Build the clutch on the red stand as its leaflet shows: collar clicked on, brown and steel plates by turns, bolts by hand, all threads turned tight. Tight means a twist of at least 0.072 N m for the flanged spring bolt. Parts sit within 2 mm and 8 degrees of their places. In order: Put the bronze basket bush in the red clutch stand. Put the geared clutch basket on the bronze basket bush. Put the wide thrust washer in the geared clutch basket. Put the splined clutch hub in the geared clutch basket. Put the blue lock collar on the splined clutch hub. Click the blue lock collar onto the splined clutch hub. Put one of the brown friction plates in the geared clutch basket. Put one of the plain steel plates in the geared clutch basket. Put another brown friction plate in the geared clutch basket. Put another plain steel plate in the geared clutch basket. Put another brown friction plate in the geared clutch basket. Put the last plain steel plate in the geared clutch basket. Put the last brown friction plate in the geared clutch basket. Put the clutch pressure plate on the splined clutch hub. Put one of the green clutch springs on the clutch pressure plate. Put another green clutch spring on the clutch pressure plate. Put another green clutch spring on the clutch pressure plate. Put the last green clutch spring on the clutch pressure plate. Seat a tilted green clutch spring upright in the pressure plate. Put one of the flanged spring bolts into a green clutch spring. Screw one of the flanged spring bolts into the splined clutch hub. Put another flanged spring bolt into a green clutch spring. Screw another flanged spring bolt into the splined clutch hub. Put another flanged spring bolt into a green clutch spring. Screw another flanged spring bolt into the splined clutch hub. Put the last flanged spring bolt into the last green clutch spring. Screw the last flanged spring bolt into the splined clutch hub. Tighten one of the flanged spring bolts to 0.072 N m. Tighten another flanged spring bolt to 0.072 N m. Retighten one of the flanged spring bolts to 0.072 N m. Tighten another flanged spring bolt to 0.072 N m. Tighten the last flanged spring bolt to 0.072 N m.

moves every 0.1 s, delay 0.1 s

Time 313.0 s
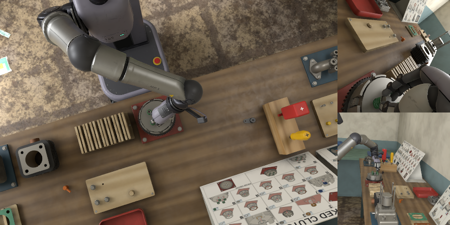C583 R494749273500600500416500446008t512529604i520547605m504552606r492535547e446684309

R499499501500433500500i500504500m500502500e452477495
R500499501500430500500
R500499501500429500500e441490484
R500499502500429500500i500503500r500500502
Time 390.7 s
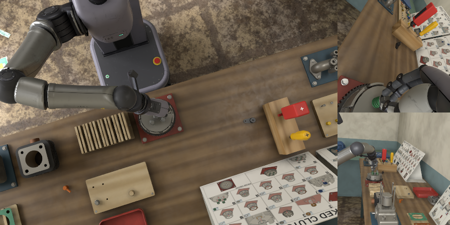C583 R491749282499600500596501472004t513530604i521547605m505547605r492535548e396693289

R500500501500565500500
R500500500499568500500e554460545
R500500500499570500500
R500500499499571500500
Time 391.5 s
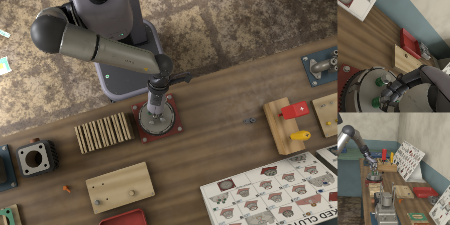C583 R491749282501600501468501405004t513530604i521547605m505547605r492536547e429670316

R500501501500566500500t500510497i498495498m500495498e540527490
R500500501500549500500t500503499i499498499m500498499e526523487
Rt500499500i500501500m500501500e510515485
R500500500500490500500t500498500i500502500m500502500e491502488
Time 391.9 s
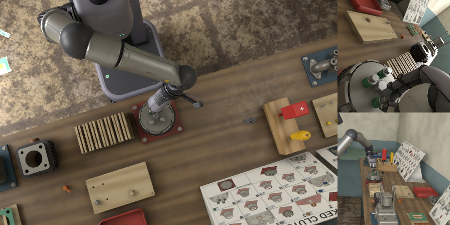C583 R491749282501600500414500449005t512529604i520547605m505547605r492536547e443678315

R499500500500460500500t500497500i500504500m500504500
R499500500500439500500t500496500i500504500m500505500e461483494
R500499501500432500500
R501499501500430500500m500504501e446489486
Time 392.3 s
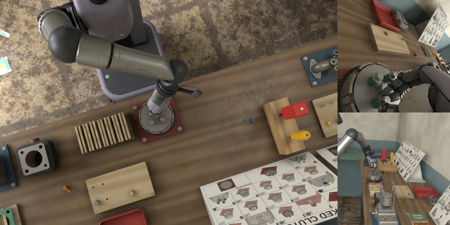C583 R491749282500600500445500417013t512526604i521551605m505551604r492536547e437676312

R501499501500429500500t501500500i500503500r500499502
R500499501500429500500r500499504e439506476
R500500501500430500500r500498506
R500500501500430500500i499501500r500499505
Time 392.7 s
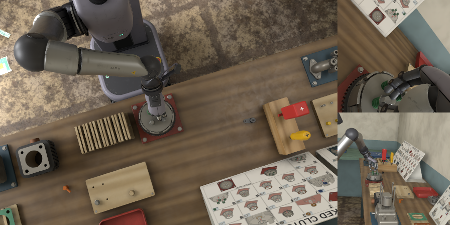C583 R491749282500600501526501403016t513525604i521554605m505554605r492535550e418674306

R500500501499431499500r500499504
R500499500499433499500r500500503
R500499499500437499500t500499500
R500499499500439499500e478557465
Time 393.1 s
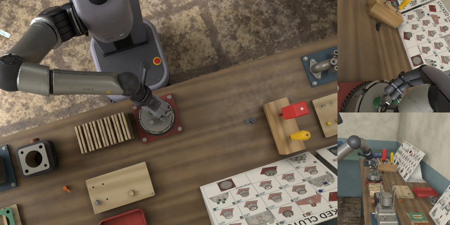C583 R491749283499600500588501453016t513525604i520554605m505554605r492534555e400684296

R500500499500439499500
R500500499500437500500
R500500500500434500500
R501500501500431500500e537541479
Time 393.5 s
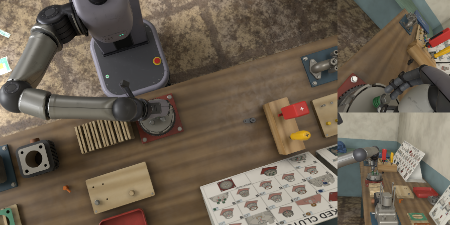C583 R491749282499600500597501523017t513524604i520554605m505554605r492534555e395702284

R502500501500429499500
R502500501501429499500
R501500501500429499500
R501499502500438500500t500505500i500496500m500495500
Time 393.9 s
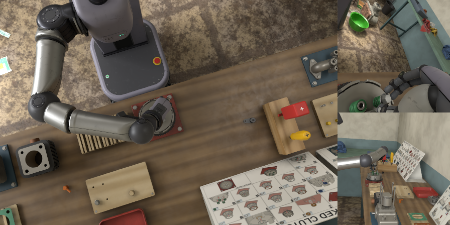C583 R491749282500600500548500588017t513524604i520554605m505554605r492534555e410714279

R501499502500458500500e539505504
R500499502500477501500i500495500m500495500
R500500501499491501500t500504500i500495500m500495500
Rt500499500i500495500m501500500
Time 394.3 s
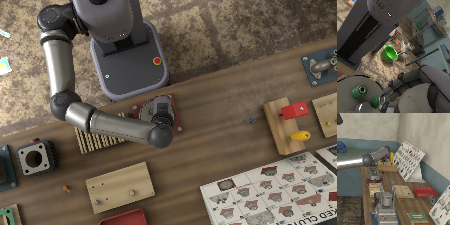C583 R491749282500600501502499600009t513528605i520550605m505550605r492534555e424716280

R500500501i500495500
Rt500505498i500498499m500497498
Rt501511497i499497498m499494498r500500498
Rt501512496
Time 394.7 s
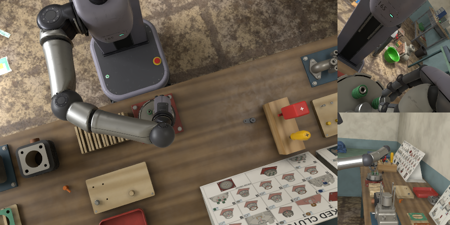C583 R491749282500600500501500600008t512527604i520547606m506549606r492534555e425716280

R500499501500503500500t502511497m499494497r500500497
R500499501500521500500i499497499
R500499501500543500500t501509498i499496499r500500498
R500499500499561500500r500500498e445493497
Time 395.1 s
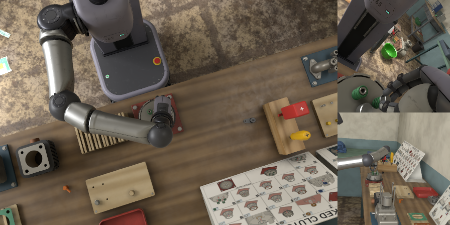C583 R491750282499600500514500599006t513530604i520548605m505549606r492534552e423716280

R500499501500568500500t501510496i499495498m500493497r500500498
R500499501500570499500t501512496r500500498
R500499501500570499500t501513495i499494497m500492496r500500498e450473514
R500499501500568499500i499494498r500500498
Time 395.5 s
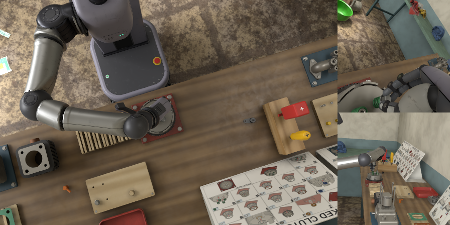C583 R491750282498600499580502560006t513530604i520548605m505549606r492534550e405711280

R500499501501566498500r500501498
R501499501500564498500
R500499501500563498500
R500499501500562499500e524436544
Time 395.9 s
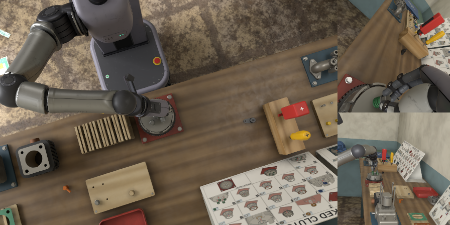C583 R491750282499600500599501485006t513530604i520547605m505549605r492535548e395697287

R500499501500564499500r500501499
R500499501500566500500e548453545
R501499500499569500500
R501499500499570500500e561477537
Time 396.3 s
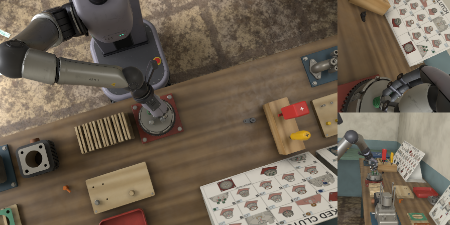C583 R491750283500600502561501421006t513530604i520547605m505550606r492536547e405676303

R500499500499571501500
R500500500499571501500e562499525
R500500501499571501500
R501500501499570501500e553516507
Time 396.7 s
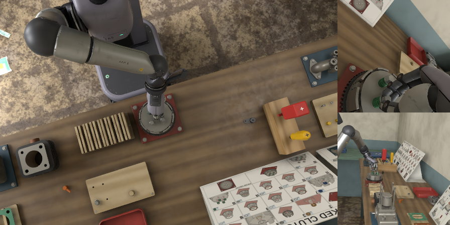C583 R491750282501600501482501402005t513530604i520547605m505549605r492536547e426670315

R500500501500570500500e547523498
R500500501500562500500t501512496i499495498m500492497e535526488
R500500501500543500500t501506498i499499499m500496498r500499503e521521487
R500500501500515501500t500498500i500504500m500502499r500498505e504512486
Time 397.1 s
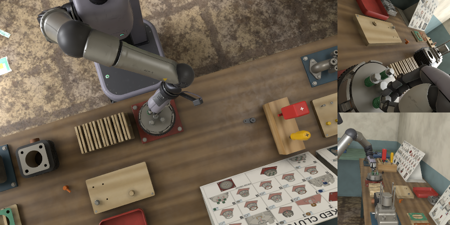C583 R491750282501600500417501444005t513530604i520547605m505550606r492536547e442677316

R500500501500480500500t500495500i500507500m500504499r500497506e485497490
R500499500500452500500t500494501m500505500r500499505
R499499501500436500500r500500504e457482494
R500499501500430500500m500502500
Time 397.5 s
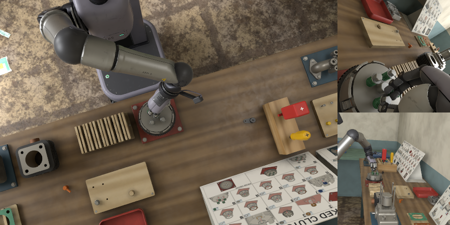C583 R491750282500600500433501426015t513525604i520554605m505554605r492533553e440678312

R500499502500429500500t500499500e444491485
R501499501500430500500t500501500
R500499501500430500500m500499500
R500499501500430499500
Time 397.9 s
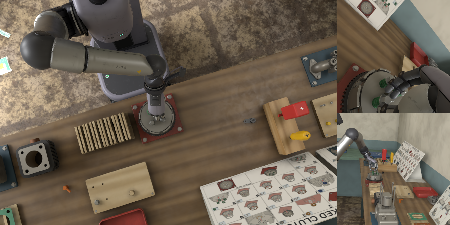C583 R491750282500600501511501401018t513524605i520554605m505555605r492534555e422674307

R500500501500430499500
R500500501500431499500
R500500500499434499500e457547465
R500499499499437499500
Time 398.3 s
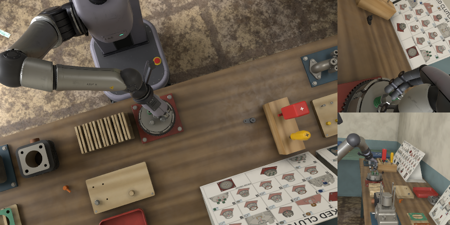C583 R491750283499600501581501441017t513525605i520554605m505554605r492534555e403681298

R500500498500439499500
R500500499500439500500
R501500499500437500500e511552472
R501499500500433500500
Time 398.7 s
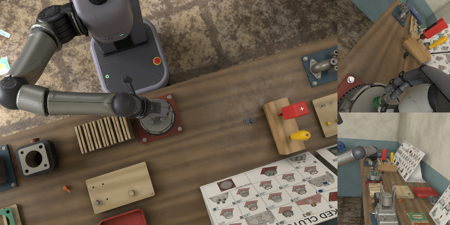C583 R491750282499600500599501510016t513525605i520554605m505554605r492534555e395699286

R501500501500431499500e539540480
R501500502501429499500
R501500502501429499500
R501499502500430500500t500503499m500499500
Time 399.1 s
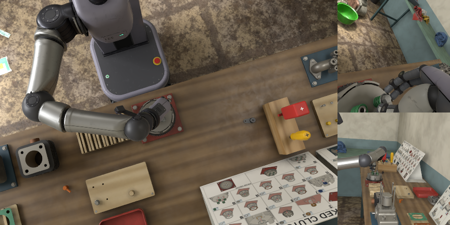C583 R491750282499600500561500579016t513525605i520554605m505554605r492534555e406713279

R501499502500444500500t500506499i500496500m500496500
R501499501500464500500e534504504
R500500501499482501500t500504500m500496500
R500500501t500498500i500496500m500495500
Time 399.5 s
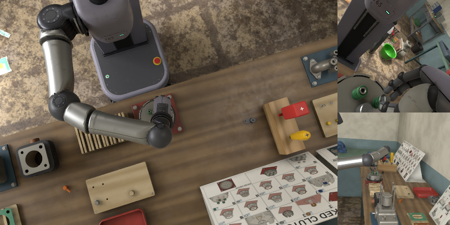C583 R491750282500600501505499600010t513529604i520551605m505551605r492534555e423716280

Ri500496500m501500500
hold
Ri500495500m500501499
Rt500504499i499499499m499497499
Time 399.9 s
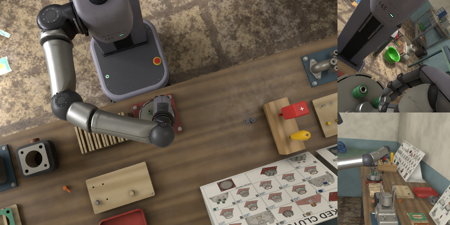C583 R491750282500600500501500600010t513527604i520548605m506550605r492534555e425716280

Rt501509498i499497499m499494499r500500498
Rt501513497i499497498m500492498
R500499501500507500500t501509498i499497499m500494498r500500497
R500499500500528500500t501509497m500493497
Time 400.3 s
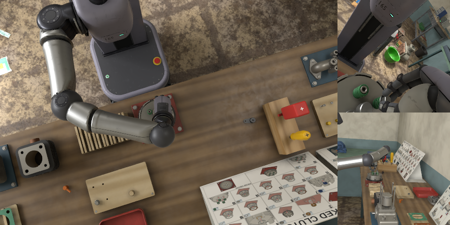C583 R491750282500600500501500600006t513529604i520547605m505549606r492534554e425716280

R500500500500549500500r500500498e456497495
R500499500500564499500r500500498
R499500500500569499500t501511497i499496499r500500498
R499500500500570499500t501512496i499495498m499492496r500500498e445480509
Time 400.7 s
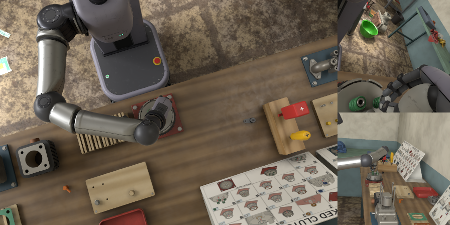C583 R491750282499600499554501584006t513529604i520547605m505550606r492534551e413714279

R500500501501570499500t501513496i499494498m499491496r500500498
R500500501501568499500r500500498
R500499501501566499500r500501498e480450527
R500499501500563499500
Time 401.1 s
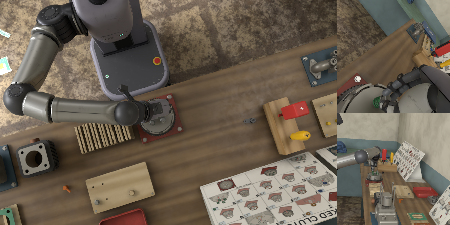C583 R491750282499600500599501517005t514530604i520547605m505549606r492534549e397705283

R500500501500562499500
R500500501500562499500
R500500501500563499500t500513495r499501499
R500500500499565500500
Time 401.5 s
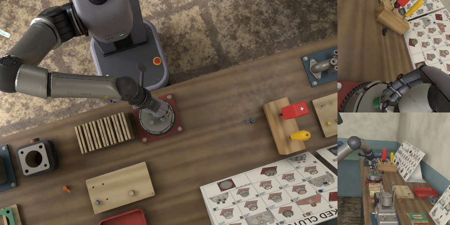C583 R491750283499600501584501446005t514530604i520547605m504549606r492535548e399685295

R500500500499568500500e558466542
R500500500499570500500
R500500500499571500500e562490530
R500500500499571501500
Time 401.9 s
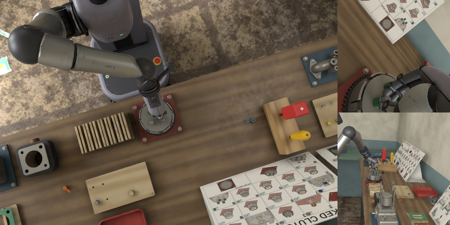C583 R491750282501600501520501402005t514530604i520547605m504549606r491536547e416671310

R500500500500570501500e558510516
R501500501500570501500e552518506
R501500501500570500500e545525496
R501500501500559500500t500507498i499497499m500496498e533525488
